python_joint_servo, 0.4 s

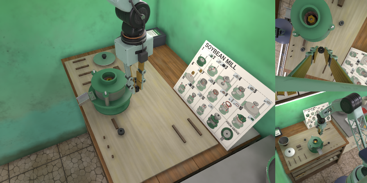R joints -11 37 109 -1 32 -90, 751 140 181, 3 -1 -100, 98 21 3, 29. Torso joints 230. Base. Camera 463 -462 835, 31 62 -72, 90 -44 0
arm.servo_j([-0.196, 0.653, 1.908, -0.020, 0.556, -1.567])
arm.gripper.move(0.029)
torso.move(0.230)
base.move(0.000, 0.000, 0.000)

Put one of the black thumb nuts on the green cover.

arm.servo_j([-0.245, 0.541, 2.036, -0.007, 0.565, -2.081])
arm.gripper.move(0.015)
